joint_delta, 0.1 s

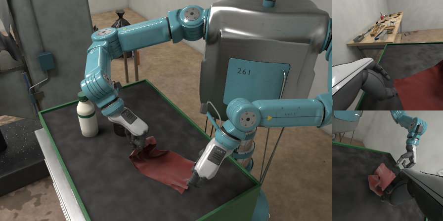R joints 64 69 -59 95 110 -71 -56, 451 -329 58, -1 0 -100, 27 96 0, 0, tips 14 37 125, 17 51 126, 6 45 63. L joints 83 -1 -84 71 59 -61 78, 520 -152 56, -22 -39 -90, -97 14 18, 15, tips 15 -26 124, 15 -68 125, 6 -43 74. Torso joints 359. Camera 1059 -100 687, -78 -18 -61, -23 97 0

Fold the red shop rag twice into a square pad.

R500500500500500500500501t502515495i502487495m500500500 L500501499506499497503501t500502500i500498500m500499500
